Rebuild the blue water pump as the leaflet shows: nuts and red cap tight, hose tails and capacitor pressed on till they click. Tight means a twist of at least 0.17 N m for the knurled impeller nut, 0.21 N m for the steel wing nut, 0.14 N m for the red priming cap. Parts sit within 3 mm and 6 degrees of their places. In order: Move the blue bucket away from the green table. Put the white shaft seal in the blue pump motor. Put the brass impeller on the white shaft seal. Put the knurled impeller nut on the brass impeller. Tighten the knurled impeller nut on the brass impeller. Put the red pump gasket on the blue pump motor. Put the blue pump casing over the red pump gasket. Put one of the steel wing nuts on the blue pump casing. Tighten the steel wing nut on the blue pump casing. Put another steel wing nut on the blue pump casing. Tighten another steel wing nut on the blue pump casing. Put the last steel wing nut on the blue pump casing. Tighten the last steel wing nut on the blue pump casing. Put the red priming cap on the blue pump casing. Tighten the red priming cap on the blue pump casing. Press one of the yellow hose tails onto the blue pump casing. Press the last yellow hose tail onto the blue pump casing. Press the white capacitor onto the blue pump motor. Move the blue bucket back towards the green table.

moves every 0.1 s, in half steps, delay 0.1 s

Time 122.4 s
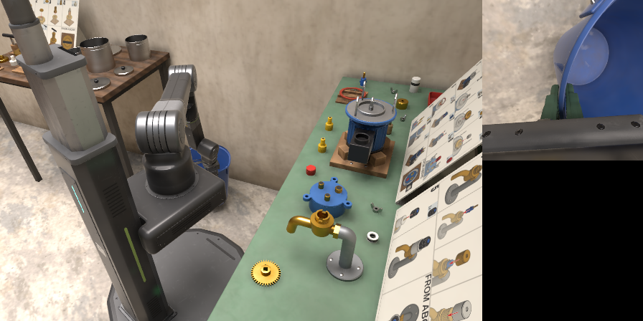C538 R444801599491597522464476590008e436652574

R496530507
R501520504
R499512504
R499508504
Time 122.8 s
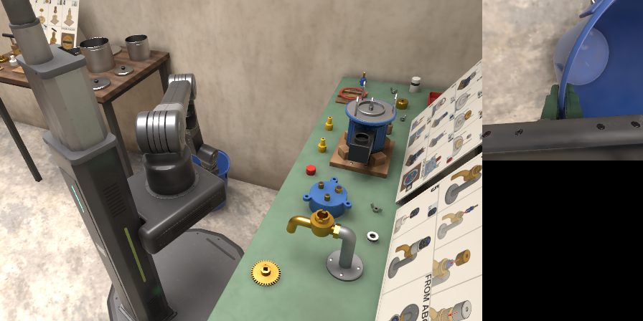C538 R443807600491597522464476590008e435658573

R499506504
R499504502
R499500504
hold
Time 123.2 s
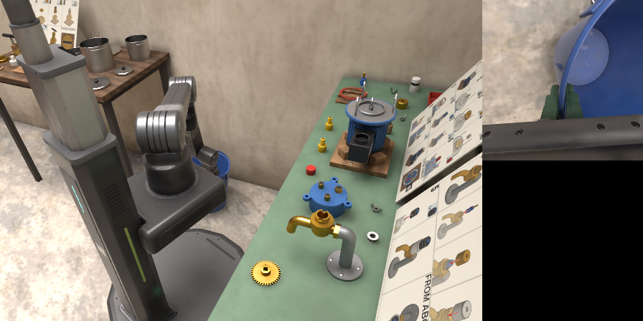C538 R443809600491597522464476590008e435660573

hold
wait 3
R498496506
hold
hold
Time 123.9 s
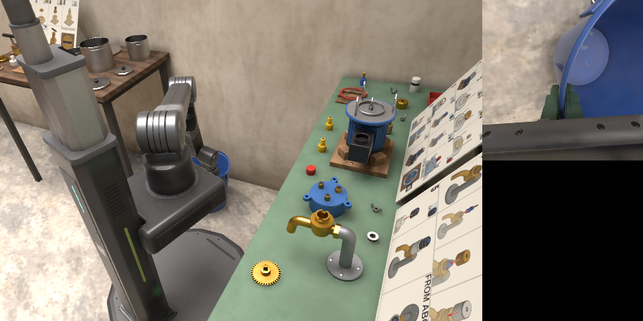C538 R443809600491597522463476590008e435660573

hold
R499498504
R499500504
R499500504
R499500504
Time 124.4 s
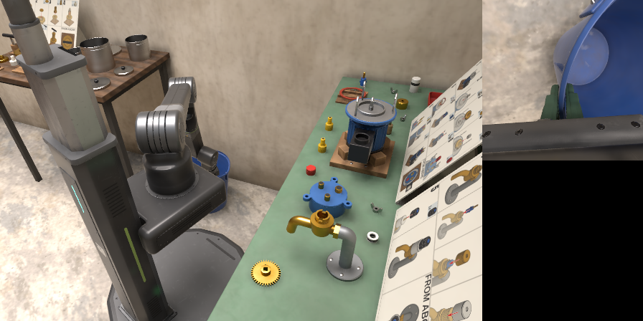C538 R443810600491597522463476590008e435661573

R499502504
R500496500
hold
R499496504
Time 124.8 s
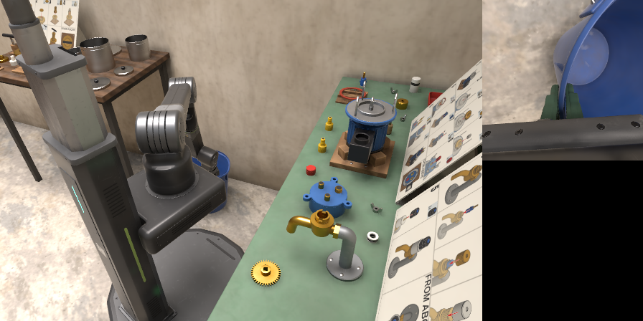C538 R443810600491597522464476590008e435661573

hold
hold
hold
R499498504
R498502506500500500540
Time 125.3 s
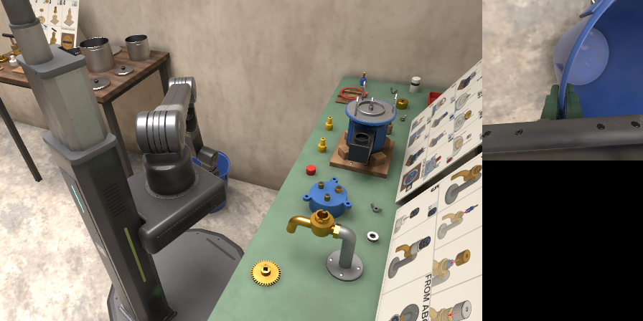C538 R443810600491597522464476590008e435661573

R499502504500500500540
R499502502502500501540
R500502500502500501540
R500502500502500501540
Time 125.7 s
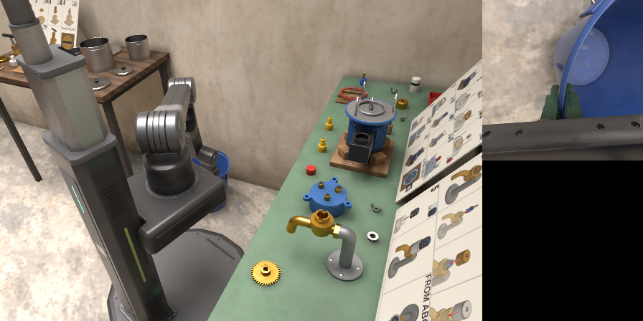C538 R443810601491597522463476590023e434661572

R501500498500500500533
hold
hold
R499496497
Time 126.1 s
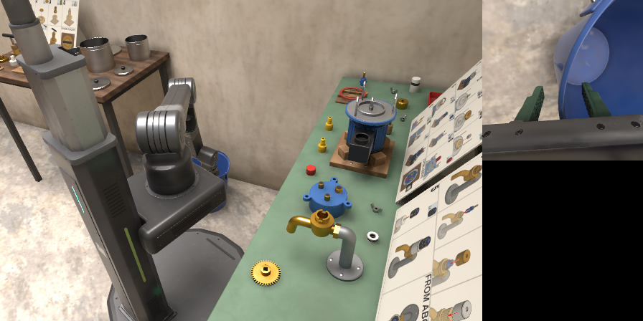C538 R443810601491597522463476590056e434661572

R499480497496500499500
R499460497491500497500
R501434498482500492500
R502414494476500490500
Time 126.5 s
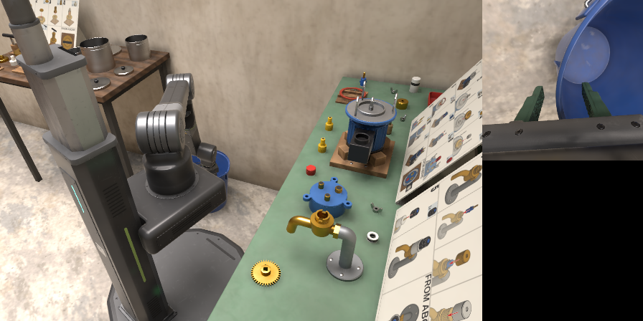C538 R443802600494599514463484591056e432654574

R507390492476500490500
R514376490480500491500
R523368487487500494500
R532368486
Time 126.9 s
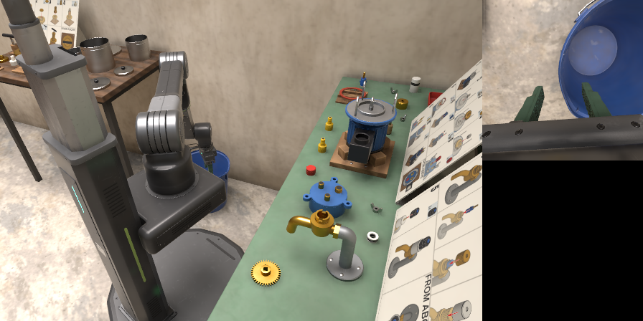C538 R446777598500600501462499593056e431629574

R541372484
R547374484500502500500
R549376485
R552378484498504499500
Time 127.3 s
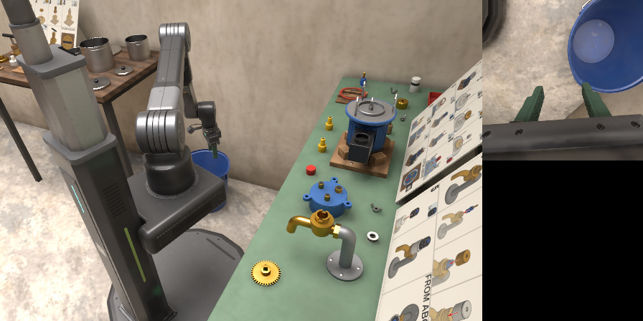C538 R455749595500600500463499593056e439603569

R553380482498504499500
R553380482500504500500
R553382480500504500500
R554384478
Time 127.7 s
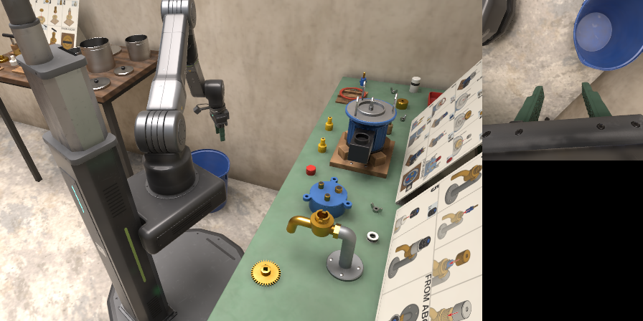C538 R467724591500600500466500594056e447581558

R551386473498504499500
R549386466
R548386459500504500500
R546384452500504500500
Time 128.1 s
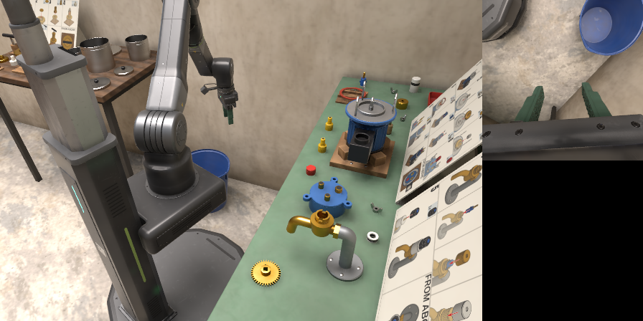C538 R478699584500600500468500595056e452562541

R544386445500504500500
R539388439500504500500
R538394432498504499500
R538398426498504499500
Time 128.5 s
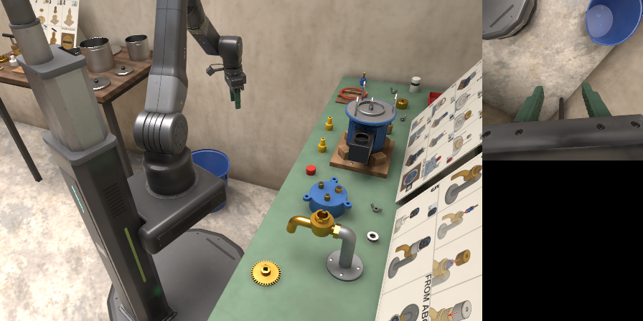C538 R486675571500600500471500596056e454546520

R538402420
R533406414500504500500
R533410410
R531414407498504499500
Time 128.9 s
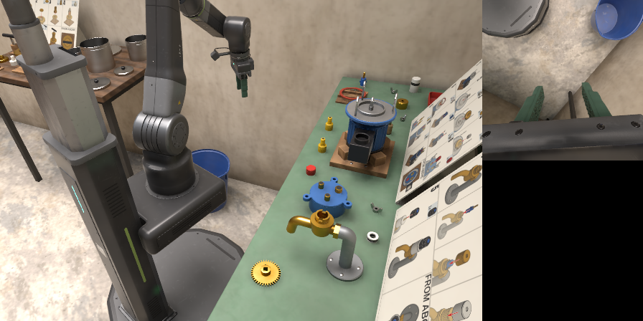C538 R494654553500600501474499596056e451536497

R528414404498504499500
R523414400498504499500
R524416396498504499500
R527420395
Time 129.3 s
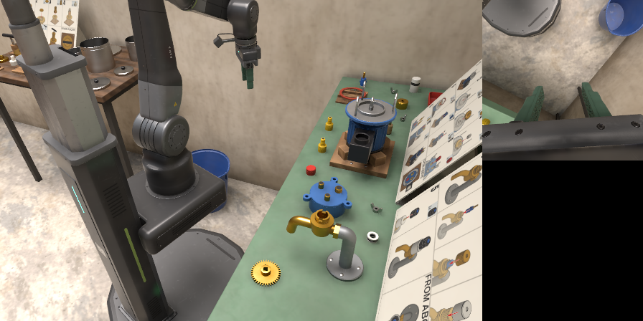C538 R499636532500600501477499597056e443531475

R528422393498504499500
R525424394
R523426394498504499500
R525428394
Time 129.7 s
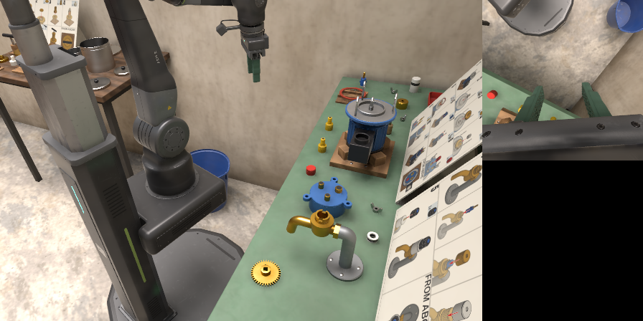C538 R505619508500600501479499598056e431531461

R524428392497504501500
R521426393
R520432403498502499500
R520440416498502499500
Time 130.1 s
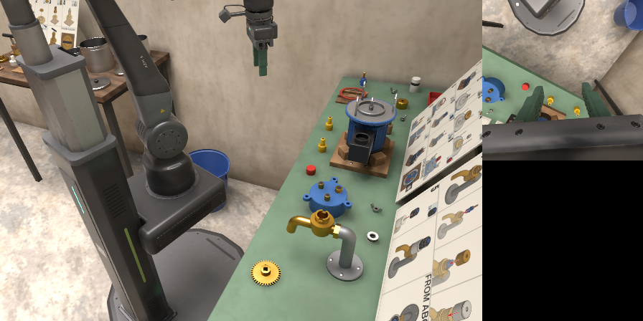C538 R509604486500600501481499598056e421532458

R517450430
R515460442
R512472458
R509480473
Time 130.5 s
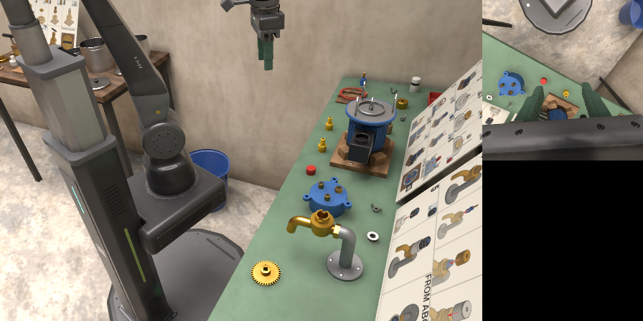C538 R511595473500600501482499598056e420532461

R504490487
hold
hold
hold
hold
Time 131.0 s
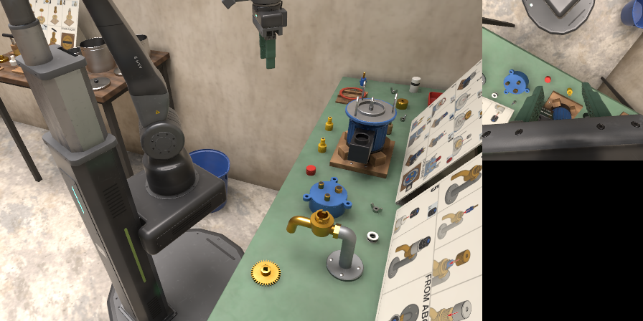C538 R512594471500600500482500598056e420532462

hold
R501502498
hold
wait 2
B502500497
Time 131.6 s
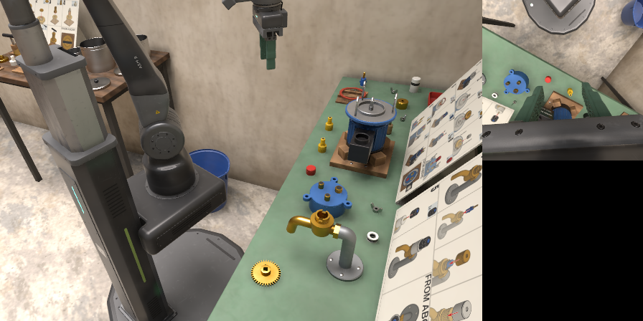C538 R512594471500600500482500598056e420532462

B507501488
B514502475
B522503461
B528503450
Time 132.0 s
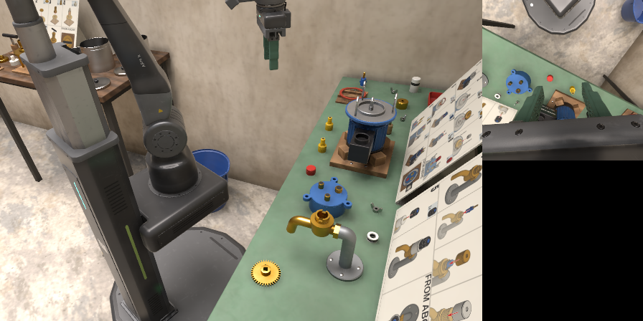C538 R516594469500600500489500599056e424532467

R503500503 B534503440
B538503433
B541503427
B542503425
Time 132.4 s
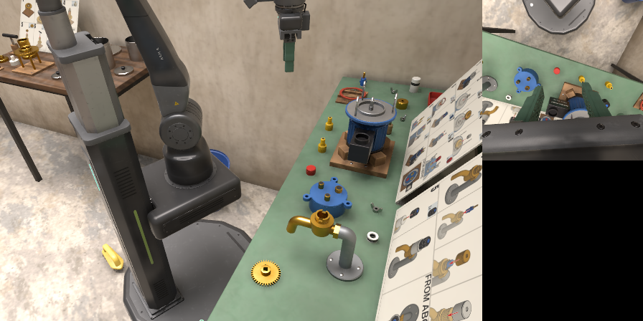C538 R527594464500600500508500600056e437532479

B542503425
B540503427
B538503432
B534503440
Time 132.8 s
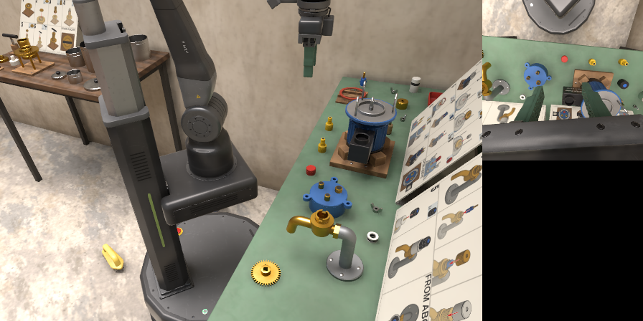C538 R538594455500600500530500595056e453532490

B528503450
B522502461
B515501473
B507501487
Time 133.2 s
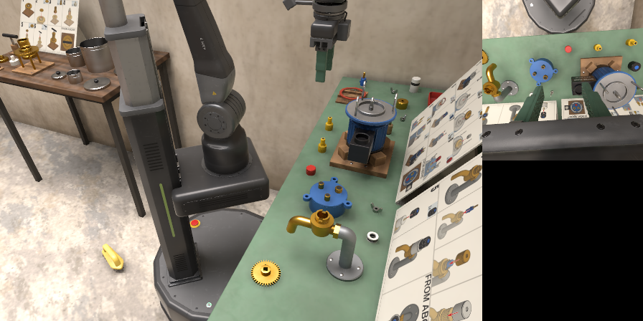C538 R544594449500600500541500591056e464532494

hold
hold
hold
hold
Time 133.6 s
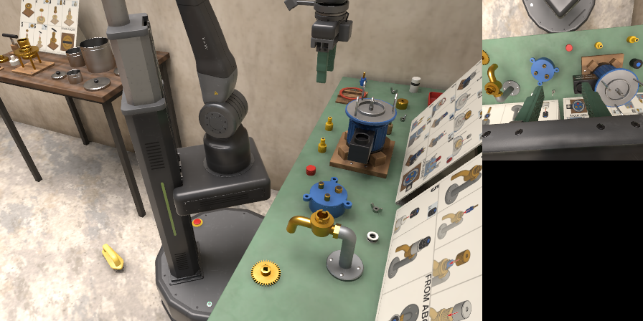C538 R544594449500600500542500591056e464532494

R505512491
R512528477500502500500
R520548460500504500500
R529562446500506500488
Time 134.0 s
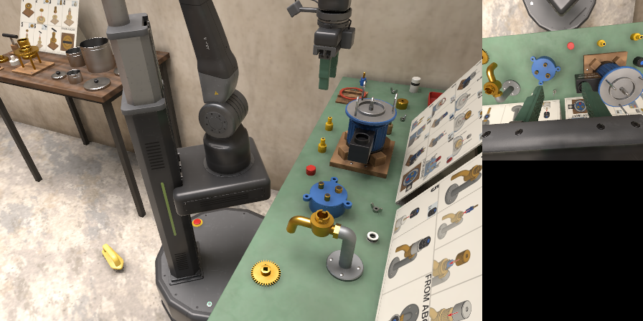C538 R546600444500600500543500590056e469531493

R533578433500512500500
R536588424500514500500
R536590419498516499500
R536588417498516499500
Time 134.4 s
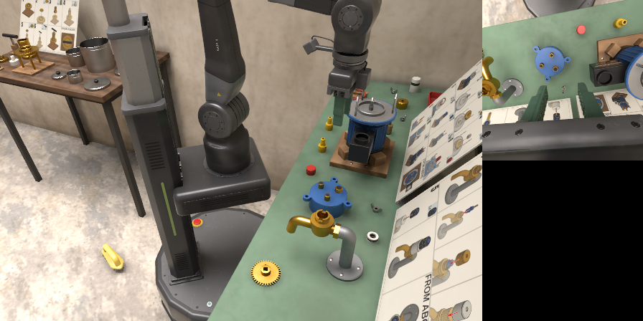C538 R554618428500600501552500586044e487531485

R536590419498516499500
R536594419498516499500
R537594422498516499500
R540592425498516499500
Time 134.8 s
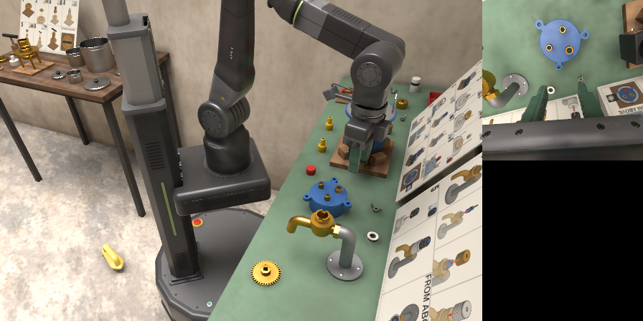C538 R561638410499600501561500579044e507535470

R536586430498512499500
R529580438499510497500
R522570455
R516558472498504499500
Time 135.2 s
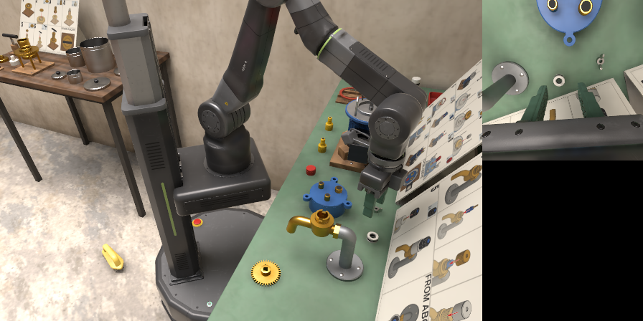C538 R568656397500600501567499574044e521544456

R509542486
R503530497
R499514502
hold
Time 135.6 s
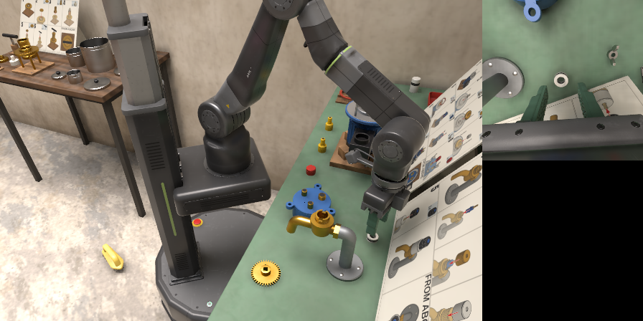C538 R569663395500600500568500573044e525547452

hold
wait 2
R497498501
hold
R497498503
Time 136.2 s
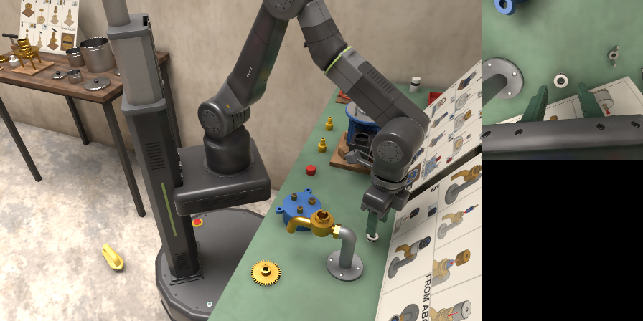C538 R569663395500600500568500573044e525547452

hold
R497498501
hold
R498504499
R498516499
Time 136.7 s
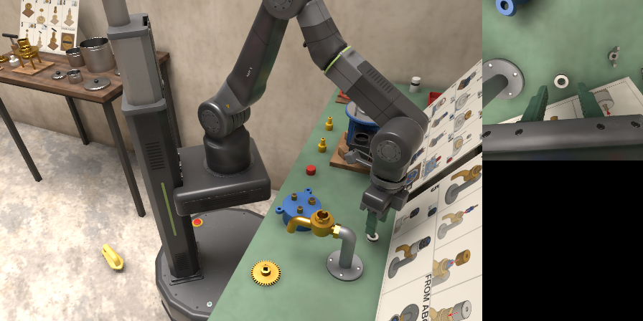C538 R569664395500600500568500574044e525547452

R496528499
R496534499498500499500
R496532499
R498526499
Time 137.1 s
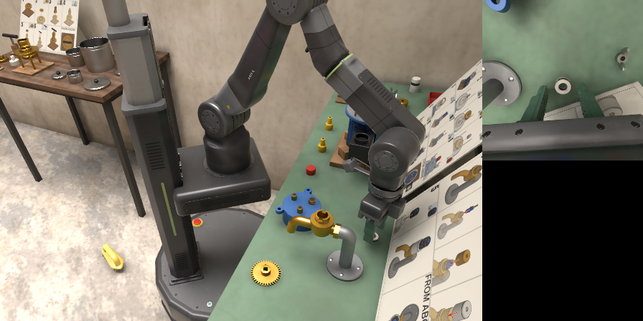C538 R568670394500600500568500574044e527549450

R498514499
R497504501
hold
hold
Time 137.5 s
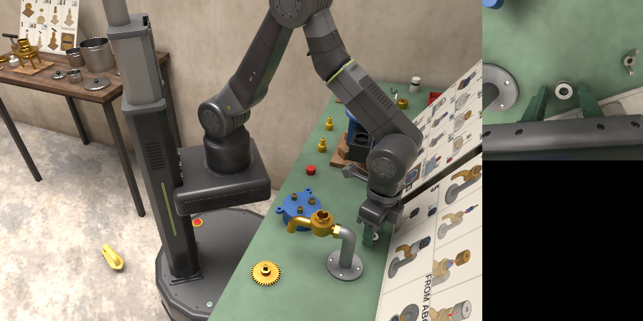C538 R568673394500600500568500574044e528550449

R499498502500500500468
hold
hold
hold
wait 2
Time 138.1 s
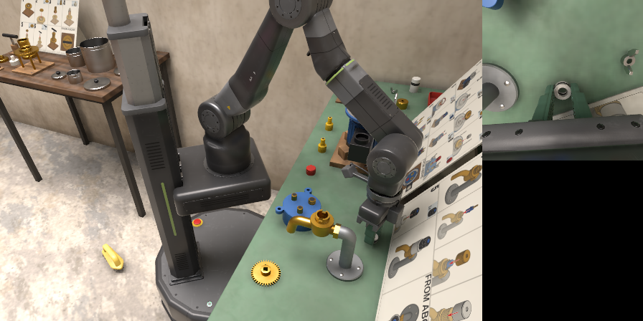C538 R568673394500600500568500574024e528550449

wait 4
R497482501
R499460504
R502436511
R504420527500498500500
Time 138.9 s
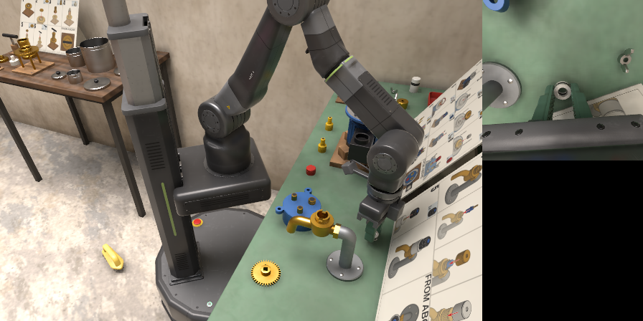C538 R568667395500600500568500573024e525547452

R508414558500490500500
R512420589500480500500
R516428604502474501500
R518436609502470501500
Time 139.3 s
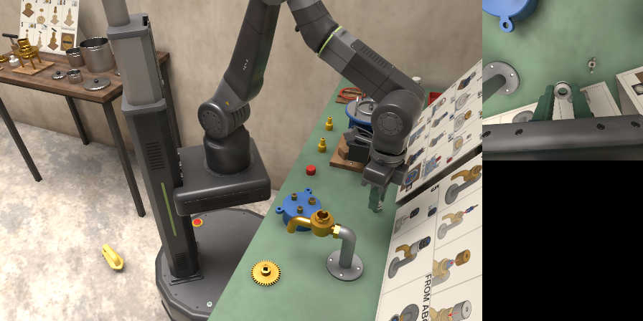C538 R571650409500600499560501580024e515539467

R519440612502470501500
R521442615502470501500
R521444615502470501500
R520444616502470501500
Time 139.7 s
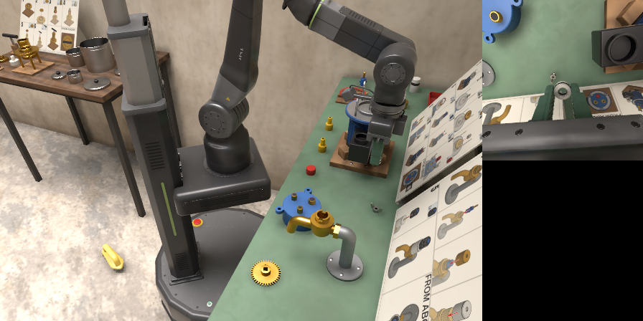C538 R575637433500600499541501591024e506534479

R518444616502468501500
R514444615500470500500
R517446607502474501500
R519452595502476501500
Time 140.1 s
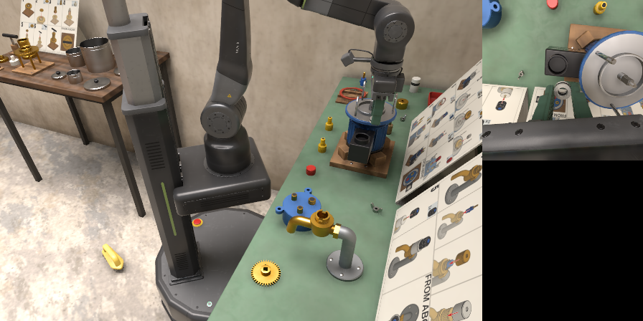C538 R579624457500600499520501598024e497532487

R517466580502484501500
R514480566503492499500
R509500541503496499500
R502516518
